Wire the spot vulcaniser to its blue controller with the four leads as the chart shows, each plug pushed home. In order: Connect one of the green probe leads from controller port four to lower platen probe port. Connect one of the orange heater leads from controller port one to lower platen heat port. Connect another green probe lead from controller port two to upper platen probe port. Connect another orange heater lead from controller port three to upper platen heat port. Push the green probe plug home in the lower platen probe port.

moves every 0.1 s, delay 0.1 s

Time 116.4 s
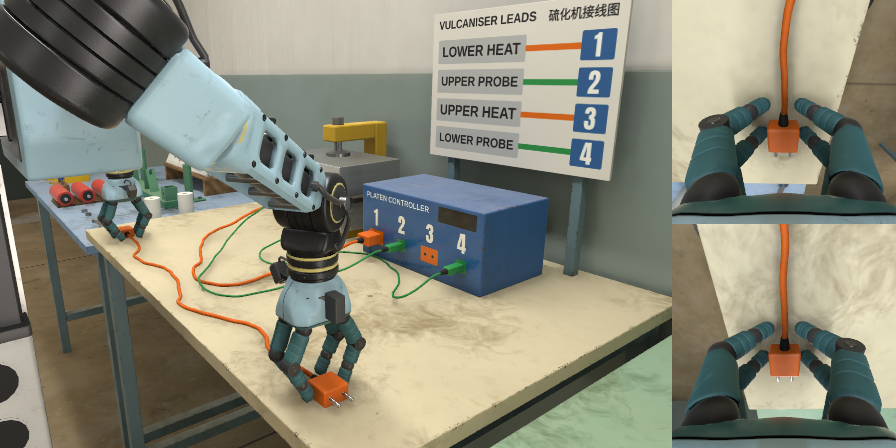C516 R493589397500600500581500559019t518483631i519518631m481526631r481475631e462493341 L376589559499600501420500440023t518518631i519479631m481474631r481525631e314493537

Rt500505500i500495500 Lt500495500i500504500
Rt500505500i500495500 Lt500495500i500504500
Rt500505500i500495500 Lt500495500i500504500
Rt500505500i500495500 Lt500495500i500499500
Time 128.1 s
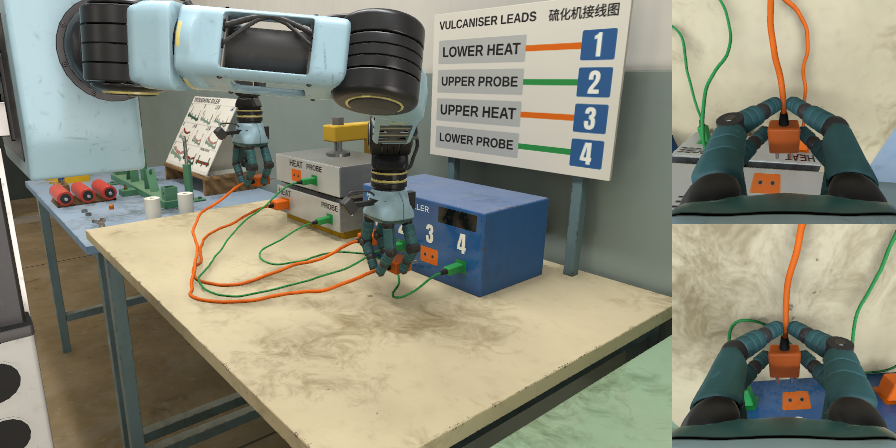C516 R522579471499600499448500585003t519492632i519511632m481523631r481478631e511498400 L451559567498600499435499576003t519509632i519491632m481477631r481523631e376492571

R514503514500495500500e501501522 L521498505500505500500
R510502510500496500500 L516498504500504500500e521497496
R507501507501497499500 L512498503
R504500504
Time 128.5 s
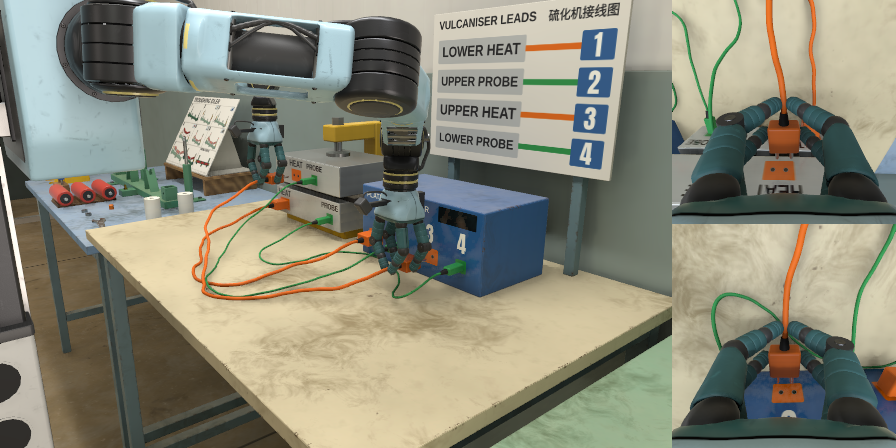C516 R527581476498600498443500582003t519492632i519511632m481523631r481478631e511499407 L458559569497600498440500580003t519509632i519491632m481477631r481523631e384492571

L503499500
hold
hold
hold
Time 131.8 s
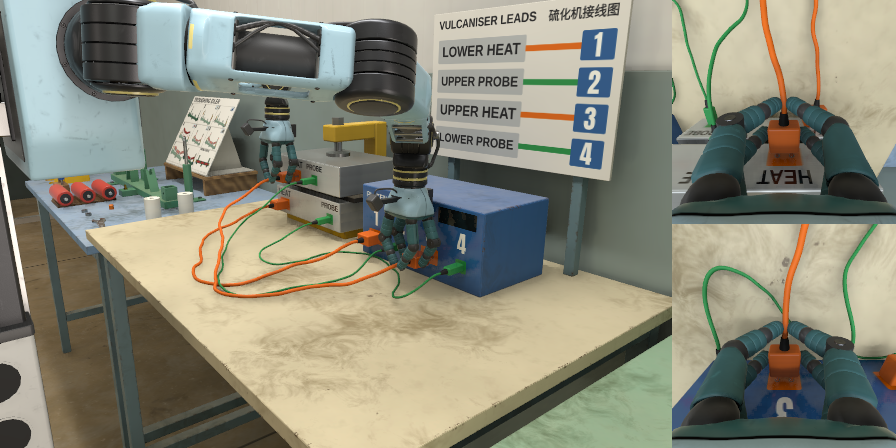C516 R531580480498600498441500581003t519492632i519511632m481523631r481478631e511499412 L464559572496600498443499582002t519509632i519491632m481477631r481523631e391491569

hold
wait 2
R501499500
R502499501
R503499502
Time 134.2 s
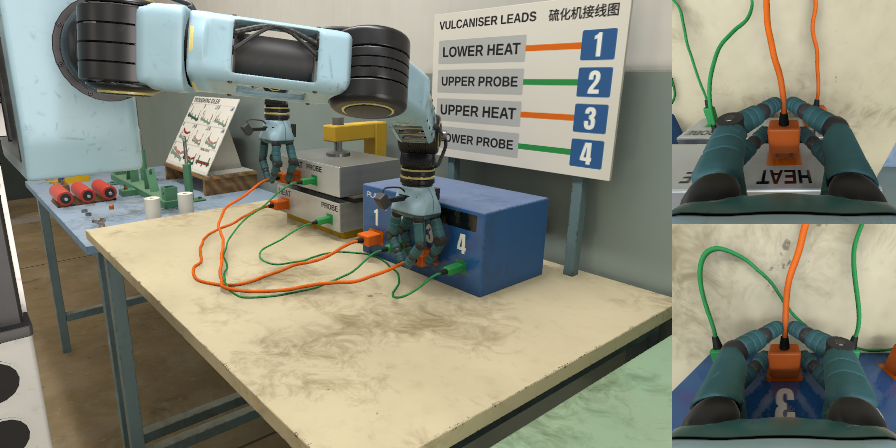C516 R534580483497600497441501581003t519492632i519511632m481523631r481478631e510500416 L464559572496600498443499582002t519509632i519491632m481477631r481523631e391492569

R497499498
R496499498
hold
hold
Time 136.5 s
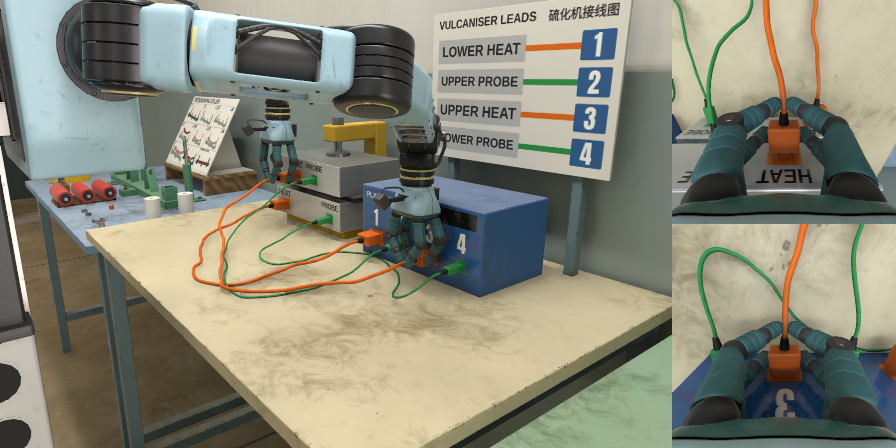C516 R534580482498600498441500581003t519492632i519511631m481523631r481477631e511500415 L464559573496600498443499582002t519509632i519491632m481477631r481523631e391491569

Rt500477500i500523500m500509500r500490500 L505499503
Rt500480501i500522501m500510501r500490501 L506499504
Rt500491500i500510500m500506500r500494500 L506500504
Rm500502500r500498500 L506500504
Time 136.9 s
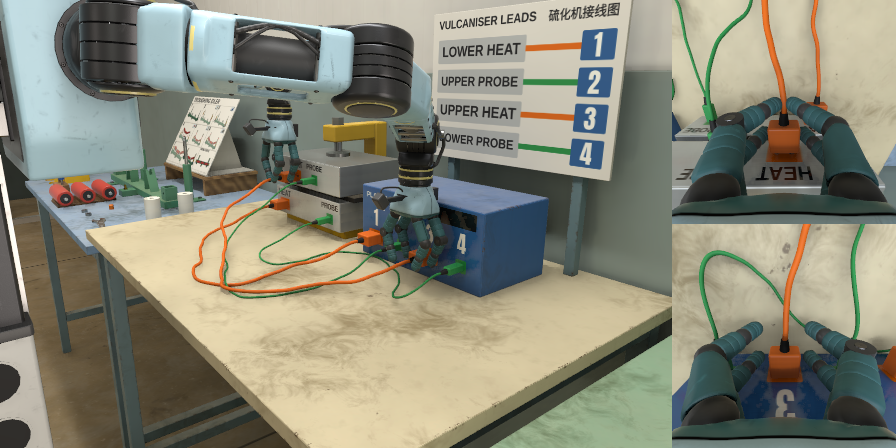C516 R534580482498600498441500581046t519469631i519531631m481532631r481468631e511500414 L465559574496600498443499582002t519509632i519491632m481477631r481523631e392492569

L506499504
Rr500501500 L507499505
L508499506
L509500506
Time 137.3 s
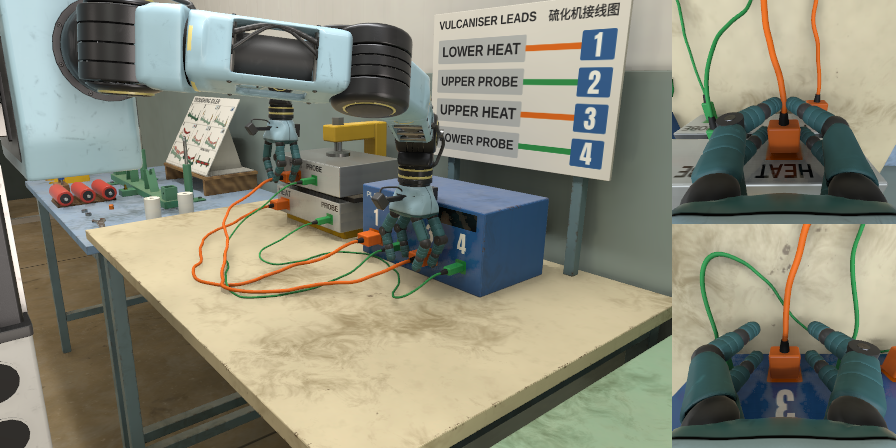C516 R533580482498600498441500581048t519468631i519532631m481533631r481467631e511500414 L466559574495600498443499582002t519509632i519491632m481477631r481523631e394492568

L510500507
hold
hold
hold
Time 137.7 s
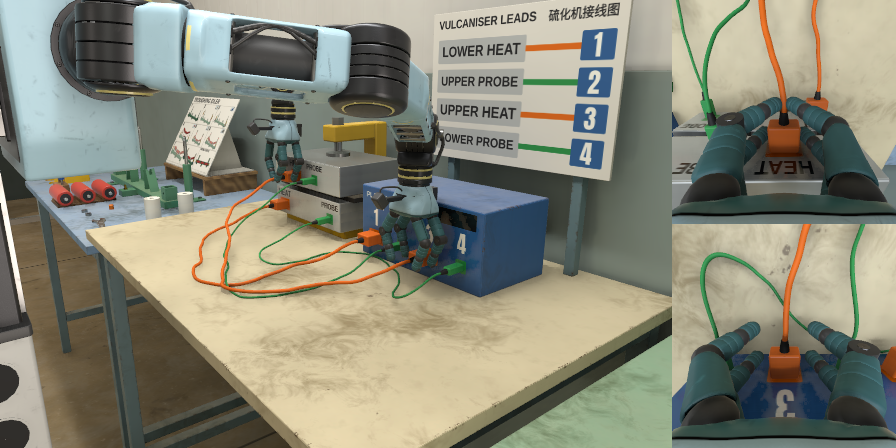C516 R533580482498600498441500581048t519468631i519532631m481533631r481468631e511500415 L467559575495600498443499582002t519509632i519491632m481477631r481523631e395492568

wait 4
R503502502
R504503502
hold
hold
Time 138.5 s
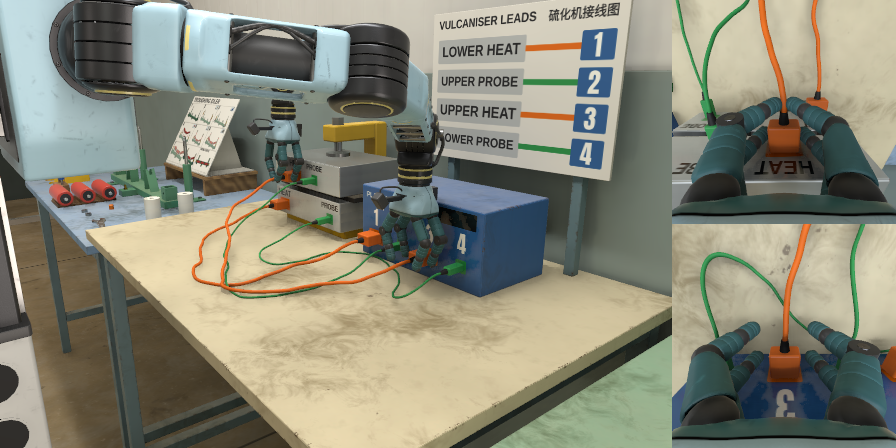C516 R534580482498600498441500581048t519468631i519532631m481533631r481468631e510500415 L467559575495600498443499582002t519509632i519491632m481477631r481523631e396492568

hold
L504500503
L502500502
L500500500
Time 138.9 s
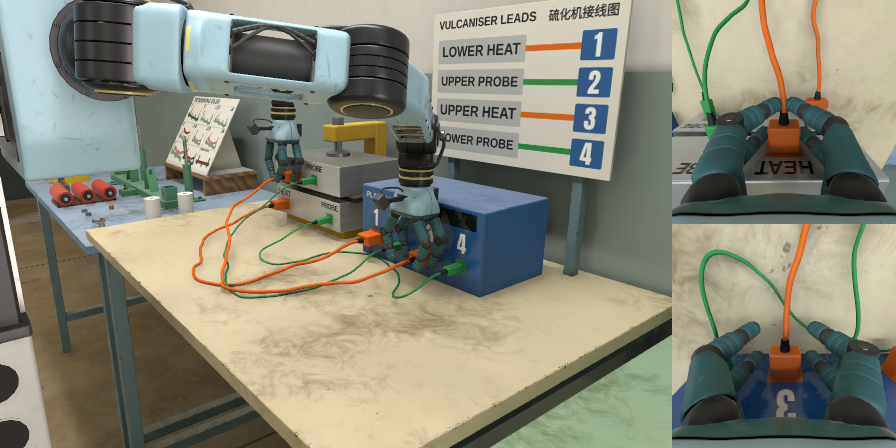C516 R534580482498600498441500581048t519468631i519532631m481533631r481468631e510500415 L467559575495600498443499582002t519509632i519491632m481477631r481523631e396492568

L498500499
L496500498
L496500497
L496500497
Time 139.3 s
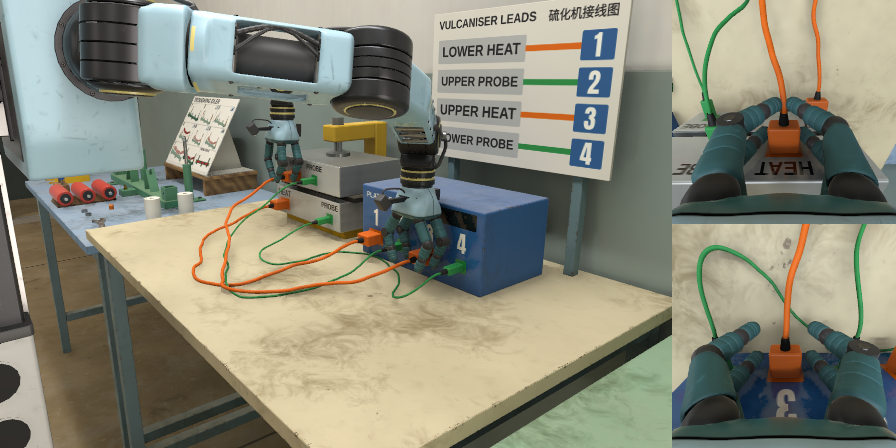C516 R535581482498600498441500581048t519468631i519532631m481533631r481468631e510500415 L467559575496600498443499582002t519509632i519491632m481477631r481523631e394492568

hold
hold
hold
hold
L497500498t499477487i500531480m500532485r500468485
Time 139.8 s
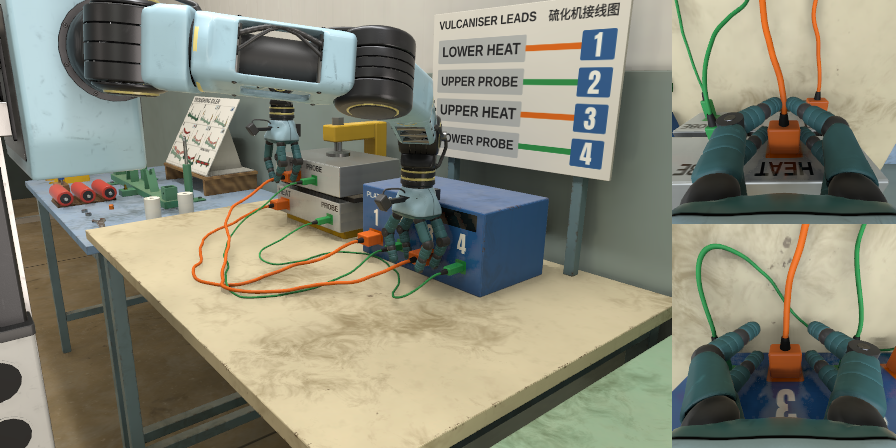C516 R535581483498600498441500581048t519468631i519532631m481533631r481468631e511500415 L467559575496600498443499582002t519509632i519491632m481477631r481523631e393492569

L498500498t500495495i500512492m500517494r500483494
Lt500515499i500487499m500498499r500502499
Lt500521499i500478499m500491500r500509500
Lt500524500i500474500m500490500r500509500
Lt500512500i500484500m500491500r500508500
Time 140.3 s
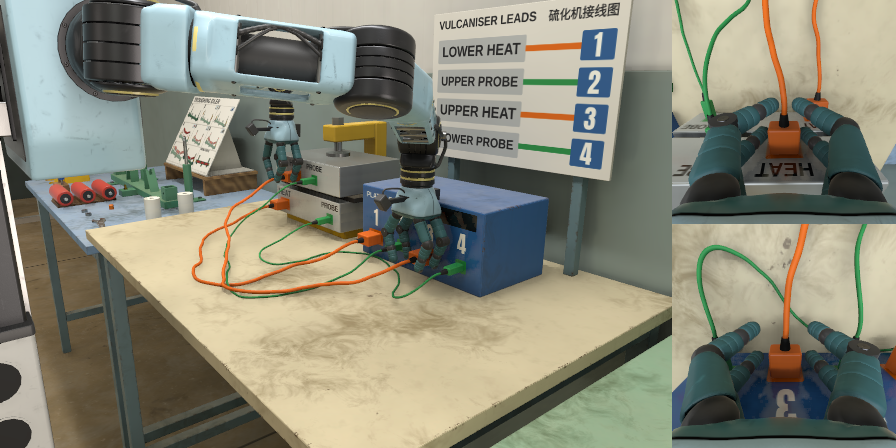C516 R534581482498600498441500581048t519468631i519532631m481533631r481468631e511500415 L466559574496600498443499582022t519520631i519482631m481474631r481526631e393492569

Li500494500m500496500r500503500
Lm500499500
Lm500501500
hold
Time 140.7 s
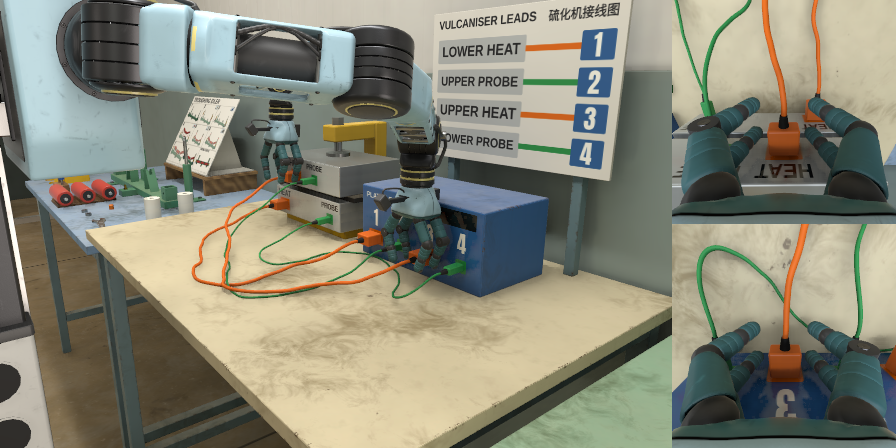C516 R535581482498600498441500581048t519468631i519532631m481533631r481468631e510500415 L466559574496600498443499582049t519533631i519467631m481467631r481533631e393492569

hold
R499498499 L499498499
R498497498 L499496498
R497493497 L497492497
R496488496 L495487496
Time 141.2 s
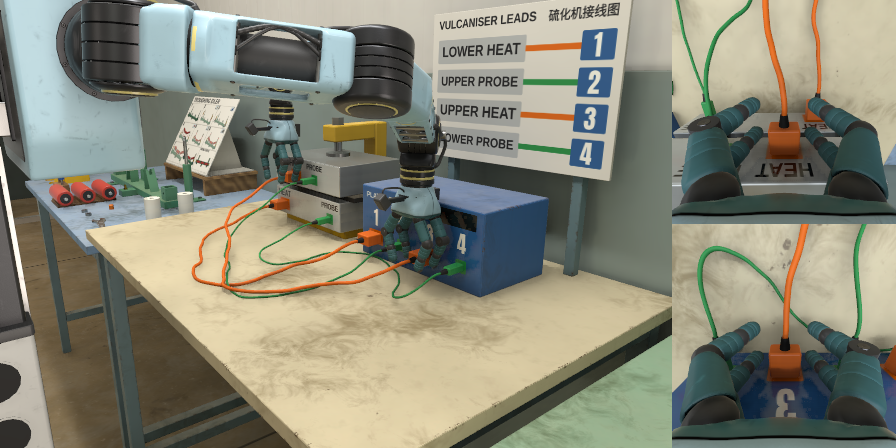C516 R534581482498600498441500581048t519468631i519532631m481533631r481468631e511500415 L466559574496600498443499582049t519533631i519467631m481468631r481532631e393492569

R494482495 L494481495
R492477495 L493476494
R490473494 L492474494
R491470494 L491473494
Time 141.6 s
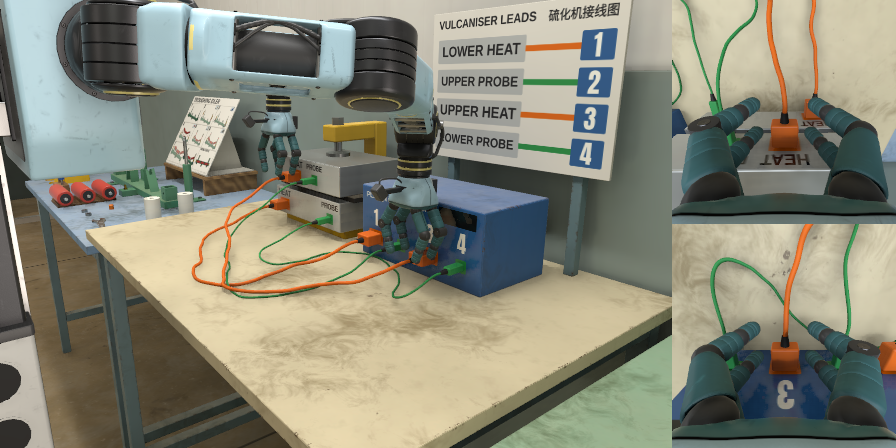C516 R533575481498600498441500581048t519468631i519532631m481533631r481468631e511498412 L465553573496600498443499582049t519533631i519467631m481468631r481532631e391490569

R491472495 L491474495e493489501
R492475495 L492476495e497488500
R494482496e500491497 L494481496e498492500
R497489496 L496487497e499496500
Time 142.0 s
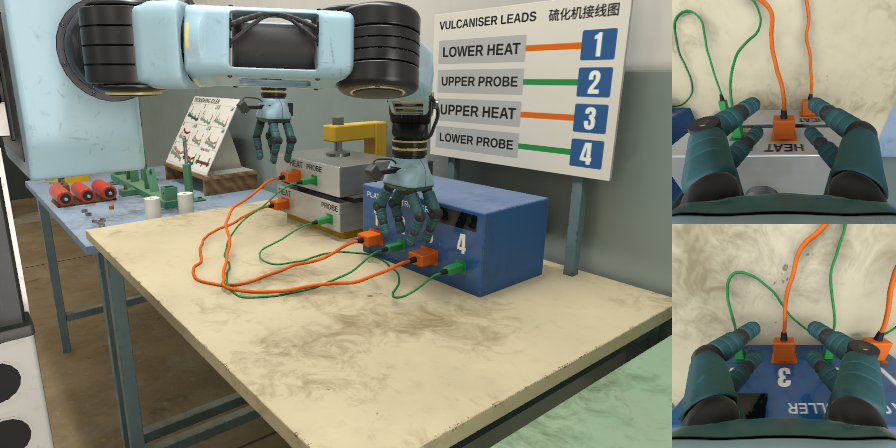C516 R531568480498600498441500581048t519468631i519532631m481533631r481468631e511494408 L463546572496600498443499582049t519533631i519467631m481468631r481532631e388487570

Le500498500
R499497498
hold
L499499499
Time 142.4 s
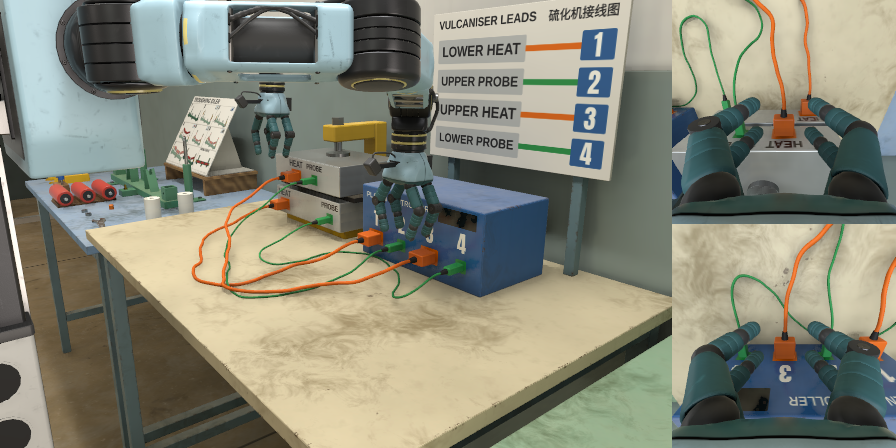C516 R530565479498600498441500581048t519468631i519532631m481533631r481468631e511492407 L462543571496600498443499582049t519533631i519467631m481468631r481532631e387486570

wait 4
R498499499
R496498498
hold
hold
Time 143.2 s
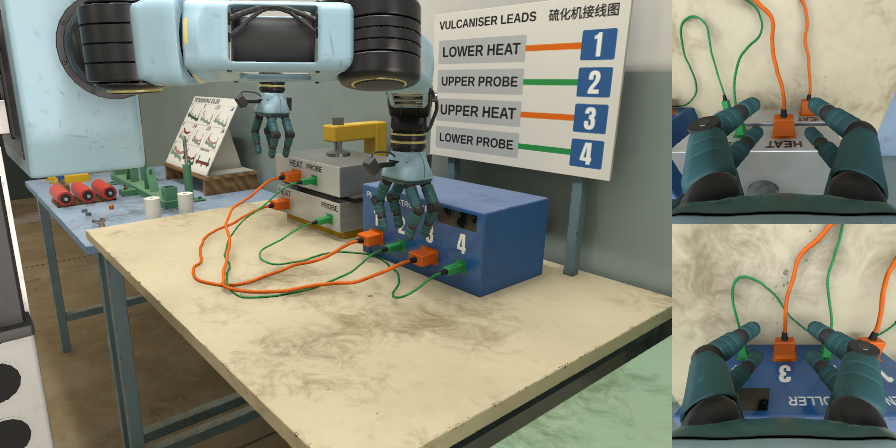C516 R529565479498600498441500581048t519468631i519532631m481533631r481468631e511492407 L462543571496600498443499582049t519533631i519467631m481468631r481532631e387486570

hold
hold
L503500494501500500500t500498500i500503500m500502500r500498500
L507500488t500495499i500508499m500508499r500492499
L513501478502500500500t500498500i500504500m500504500r500496500
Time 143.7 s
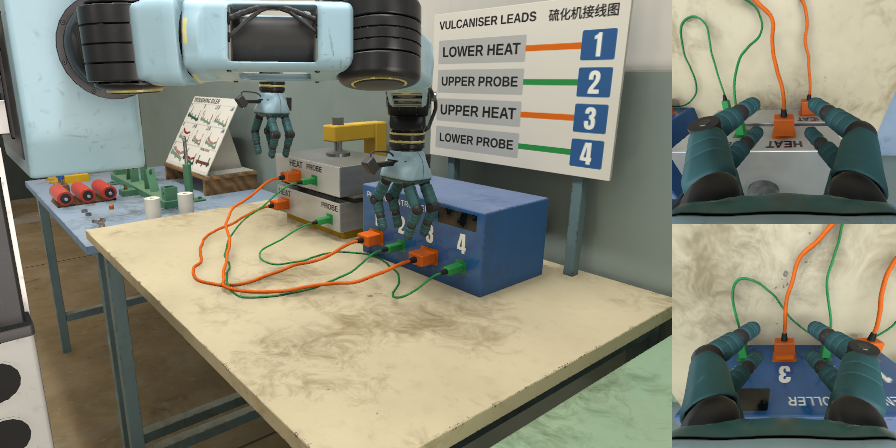C516 R529565479498600498441500581048t519468631i519532631m481533631r481468631e511492407 L462543571496600498443499582048t519532631i519468631m481468631r481532631e387486570

L520501469502499500500t500494499i500509498m500510498r500490498
L527502460503499500500t500498500i500502500m500502500r500498500
L533502454503499499500t500501501i500499501m500499501r500501501e539497486
L535504452504499499500t500498500i500504500m500503500r500497500
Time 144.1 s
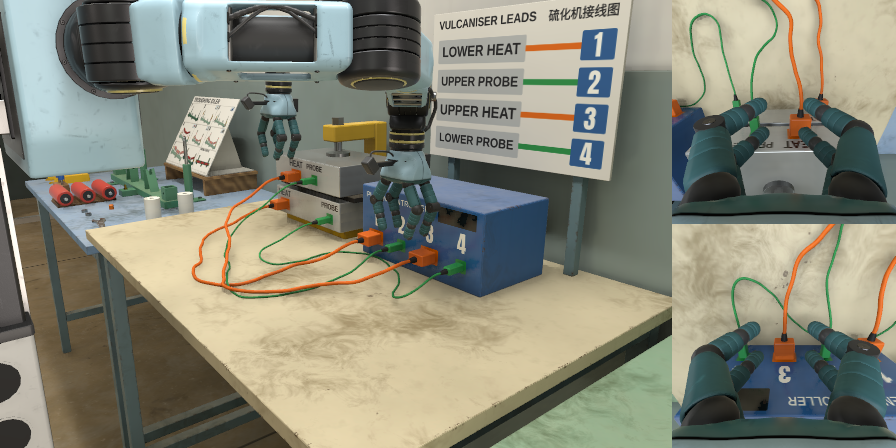C516 R529564479498600498441500581048t519468631i519532631m481533631r481468631e511492407 L467544563496600500442497581035t519527630i519476630m481476630r481524630e393486568

L534505453t500500501i500499501m500499501r500501501
L530507457503500499500t500496499i500506499m500506499r500494499
L526509463503500499500t500496500i500501500m500501500r500499500
L522511471t500495499i500507499m500507499r500493499
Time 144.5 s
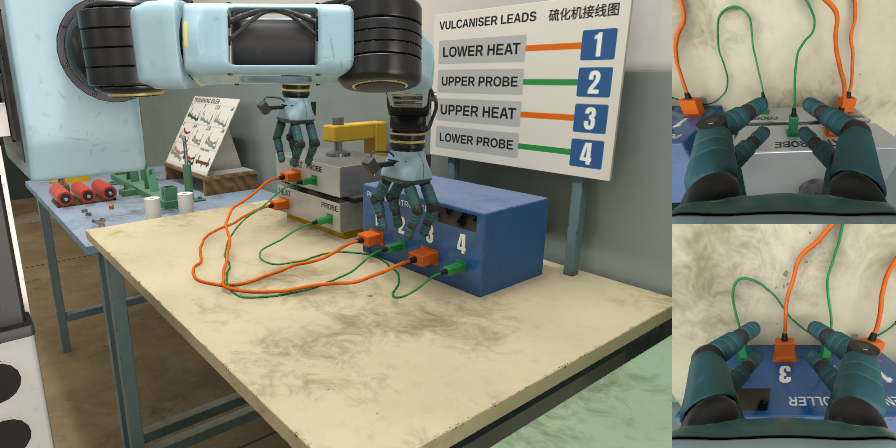C516 R529565479498600498441500581048t519468631i519532631m481533631r481468631e511492407 L478545550496600504441494581034t519526631i519476631m481476631r481524631e405485563

L518513479t500497501i500500501m500500501r500500501
L514515487t500497499i500505499m500505499r500495499
L509519493t500501501i500499501m500499501r500501501
L506525498t500501500i500498500m500498500r500502500
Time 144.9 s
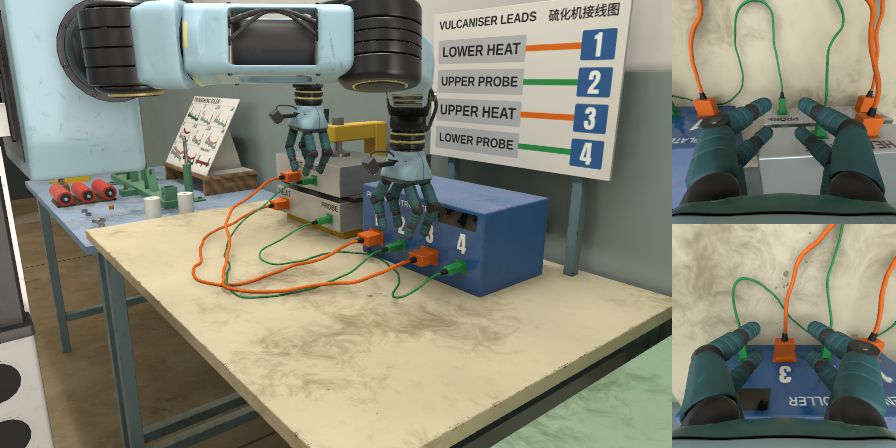C516 R529565479498600498441500581048t519468631i519532631m481533631r481468631e511492407 L485549542496600506441493581026t519522631i519480631m481480630r481520631e413487559

L504532501i500497501m500497501r500503501e510513494
L504537502
L505539501
L504537501
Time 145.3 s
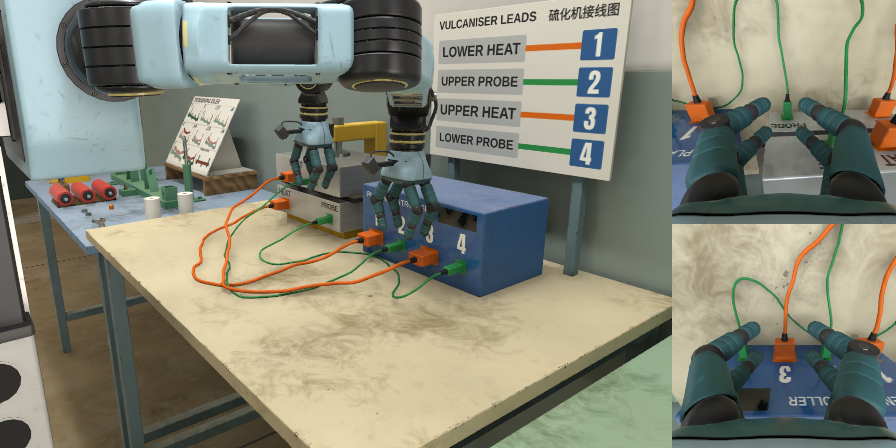C516 R529564479498600498441500581048t519468631i519532631m481533631r481468631e511492407 L487558542496600506442493581028t519522631i519478631m481478631r481522631e415491557

L504533501
L502525501
L501518502
L500510501501500500500
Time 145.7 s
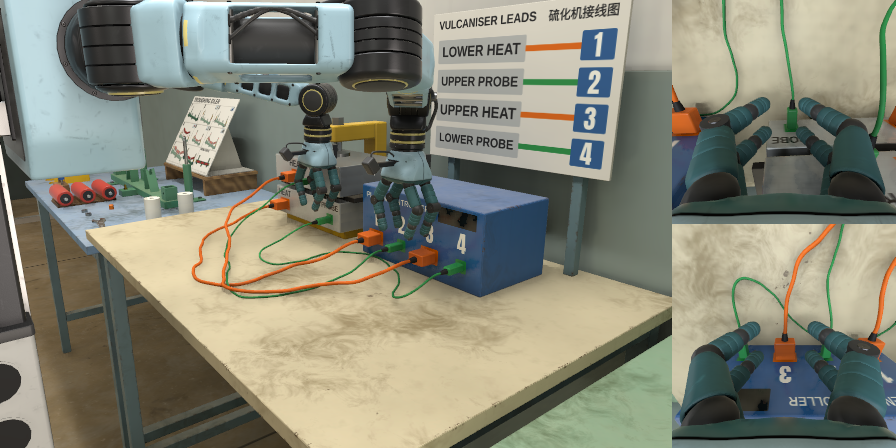C516 R529565479498600498441500581048t519468631i519532631m481533631r481468631e511492407 L489569542496600506441493581029t519522631i519478631m481478631r481522631e418496555

hold
L499502500
hold
hold
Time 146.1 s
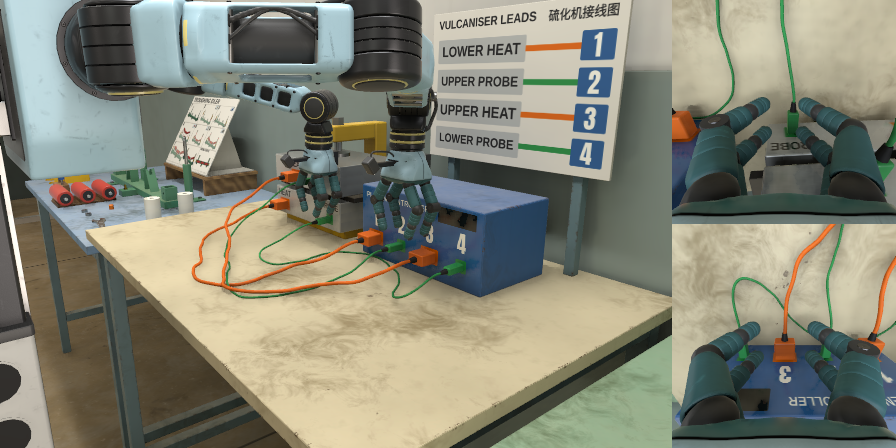C516 R529565479498600498441500581048t519468631i519532631m481533631r481468631e511492407 L489571543496600507441492581029t519522631i519478631m481478631r481522631e418497555

hold
L498500500
L498502501
L498504502
L498505503
L497506504
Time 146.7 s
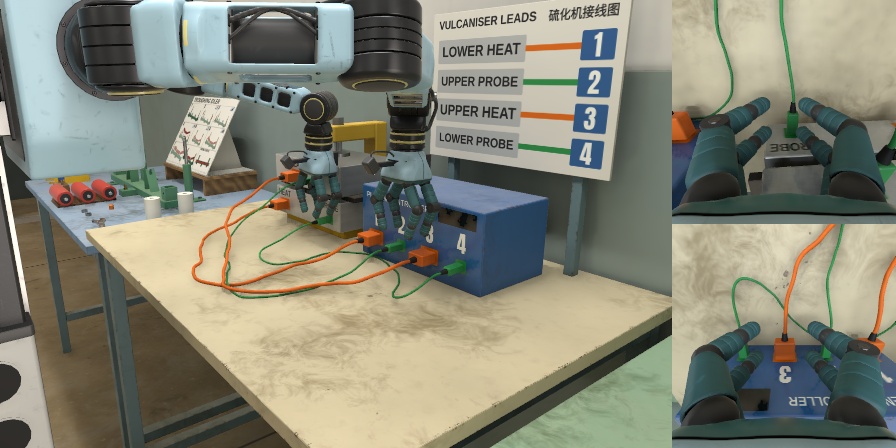C516 R529565479498600498441500581048t519468631i519532631m481533631r481468631e511492407 L489572543496600507441492581029t519522631i519478631m481478631r481522631e418498555

L496507504
L496507504
L495506504
L495506504
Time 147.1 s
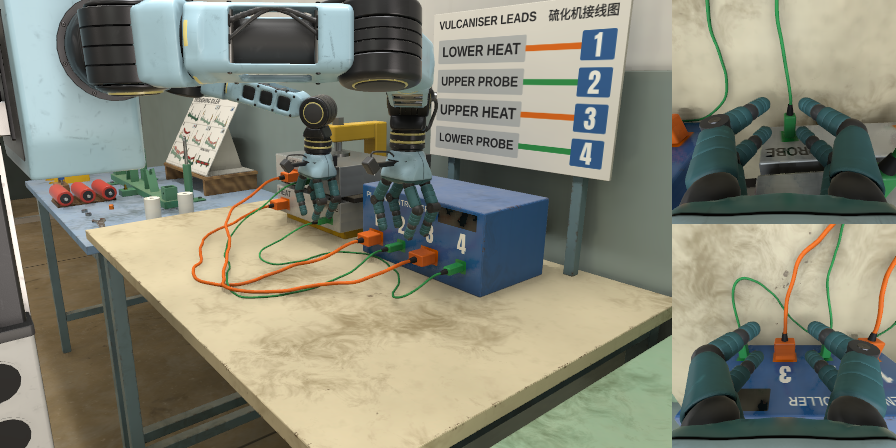C516 R529565479498600498441500581048t519468631i519532631m481533631r481468631e511492407 L489574544496600507441492581029t519522631i519478631m481478631r481522631e418499555

L495506504
L496506503
L496506503
L497506503
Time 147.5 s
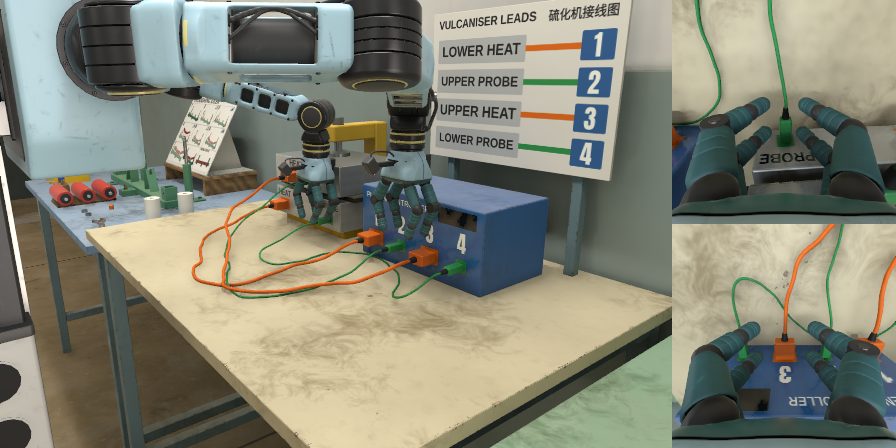C516 R529565479498600498441500581048t519468631i519532631m481533631r481468631e511492407 L487576545496600507441492581029t519522631i519478631m481478631r481522631e417500555

L497507503
L498507502
L498507500
L498505499
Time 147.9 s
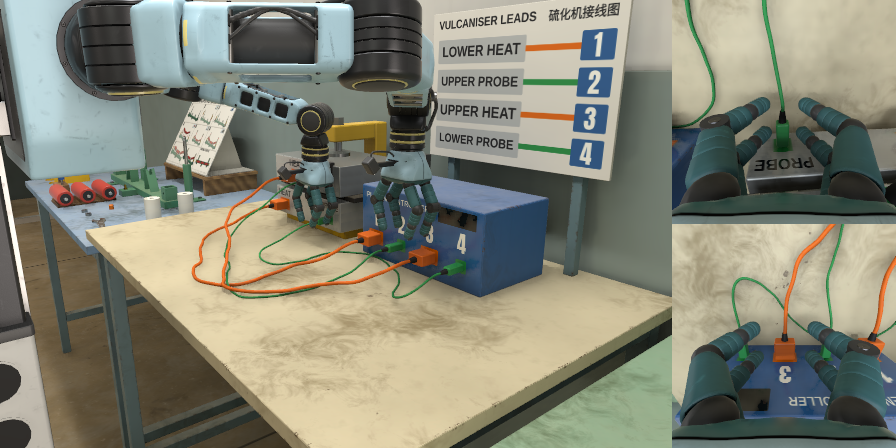C516 R529565479498600498441500581048t519468631i519532631m481533631r481468631e511492407 L487578546496600507441492581029t519522631i519478631m481478631r481522631e417501556

hold
hold
L499500500
L499500500
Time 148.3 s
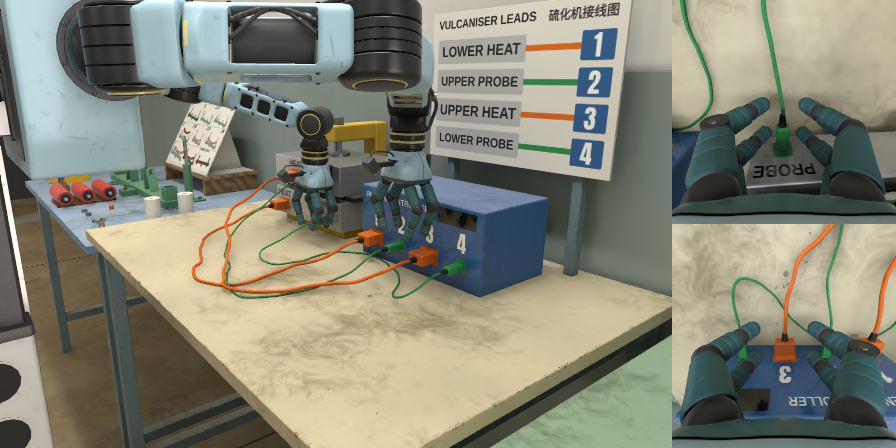C516 R529565479498600498441500581048t519468631i519532631m481533631r481468631e511492407 L487580546496600507441492581029t519522631i519478631m481478631r481522631e417502555

hold
Lt500498500i500503500m500503500r500497500
L499499499t500489500i500511500m500511500r500489500
L500498498t500496499i500508498m500507498r500492498
Lt500499500i500502500m500502500r500498500
Lt500496500i500504500m500501500r500496500
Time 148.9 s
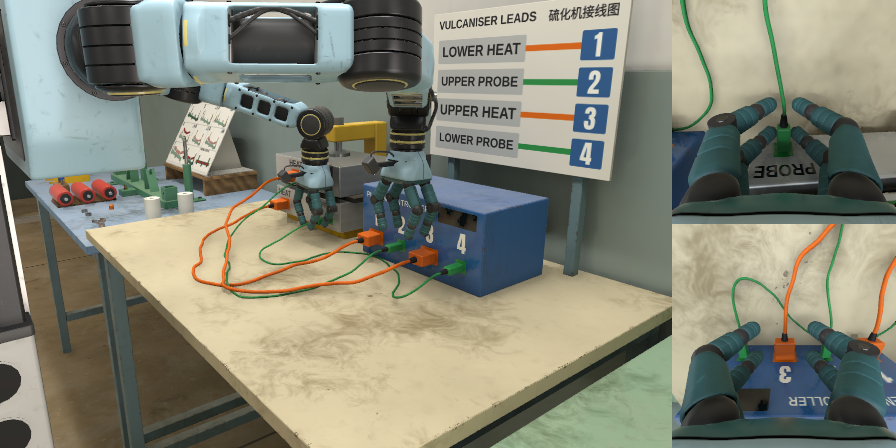C516 R529565479498600498441500581048t519468631i519532631m481533631r481468631e511492407 L487580546496600507441492581015t519516630i519485631m481484631r481515631e417502555

L499498499t500497501m500499501r500501501
Lt500496500
Lt500497499i500506498m500507498r500493498
Lt500489495i500517492m500520492r500479491
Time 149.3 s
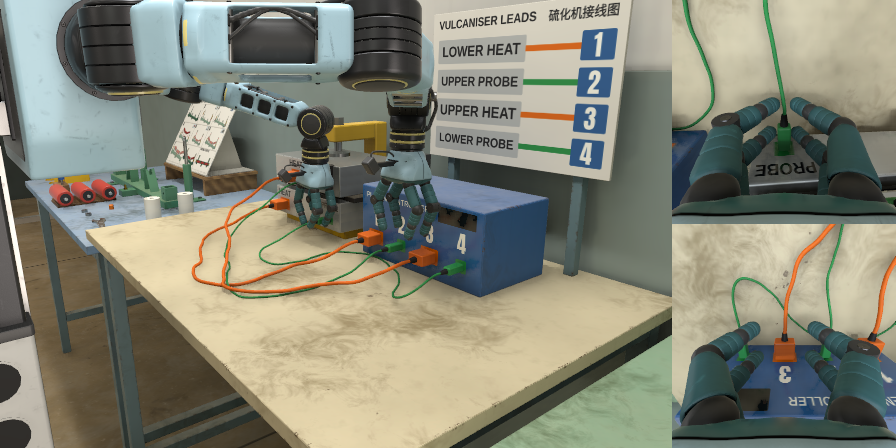C516 R529565479498600498441500581048t519468631i519532631m481533631r481468631e511492407 L487579546496600507441492581009t519513631i519488631m481484631r481516632e417502555

Lt500483491i500526485m500529485r500470484
Lt500487493i500521488m500525487r500473486
Lt500491497i500514493m500518492r500480491
Lt500491496i500515493m500519491r500479490
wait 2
Lt500487494i500520489m500524488r500474487
Lt500482490i500527482m500532481r500466480
L500499500t500481490i500528482m500532480r500466479
L501499500
L502499501
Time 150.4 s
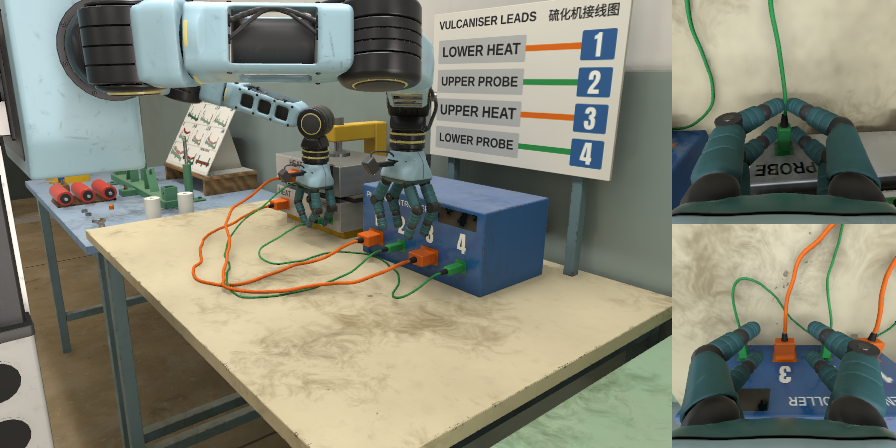C516 R529565479498600498441500581048t519468631i519532631m481533631r481468631e511492407 L487579546496600507441492581000t519510629i519493629m481488631r481513631e417502555

L503499501
L503499502
L504500503
L504500503500500499500
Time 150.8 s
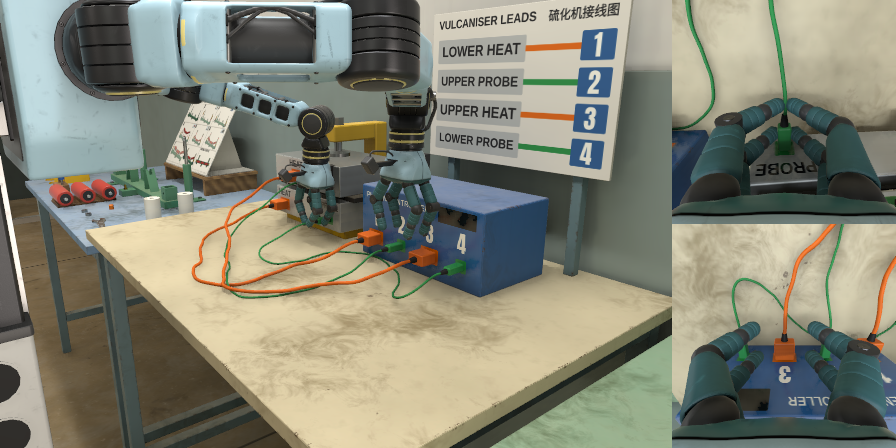C516 R529564479498600498441500581048t519468631i519532631m481533631r481468631e511492407 L487579546496600507441492581000t519510629i519493629m481488630r481513631e417502555

L505500503
Lr500466479
hold
hold
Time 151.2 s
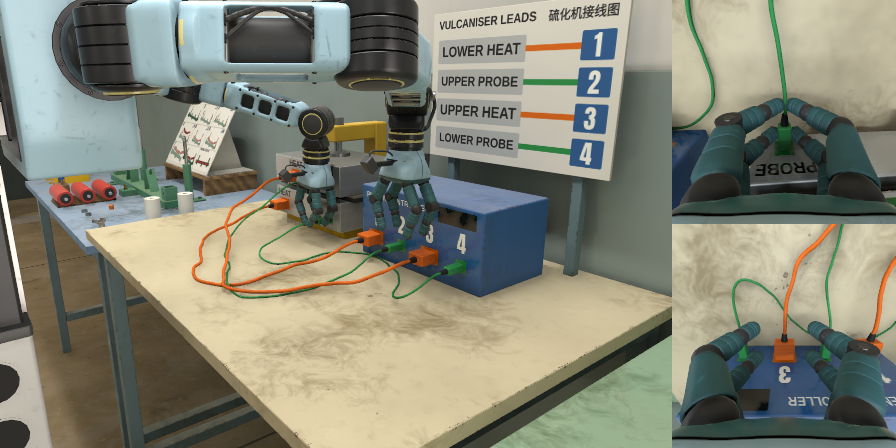C516 R529564478498600498441500581048t519468631i519532631m481533631r481468631e511492407 L487580546496600506441492581000t519510629i519493629m481488630r481513631e418502554

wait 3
L503499502
L502499501e501496500
L500499500
L499499499
hold
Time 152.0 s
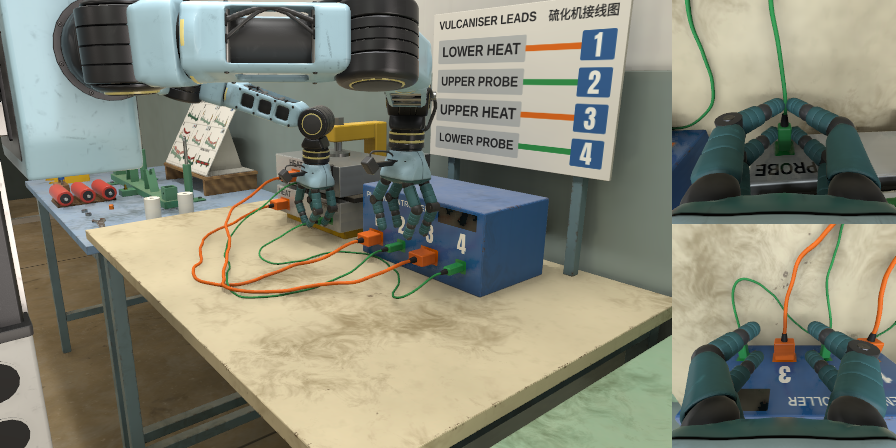C516 R529564479498600498441500581048t519468631i519532631m481533631r481468631e511492407 L487580546496600506441492581000t519510629i519493629m481488630r481513631e418502554

Li500527482m500531481
Lt500488494i500518489m500523487r500475486
Lt500502499i500500498m500505497r500493496
Lt500511502i500487502m500492501r500507500
Lt500513502i500484502m500490501r500509500
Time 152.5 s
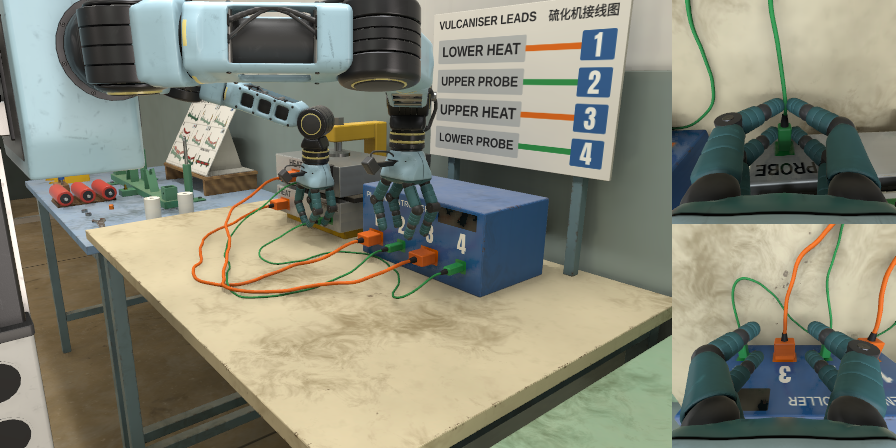C516 R529565479498600498441500581048t519468631i519532631m481533631r481468631e512492407 L487580546496600507441492580001t519510629i519493629m481487630r481514631e417501555

Li500485502m500489501r500509500
Li500493501m500494500r500505500
Lt500501500m500498500r500501500
hold
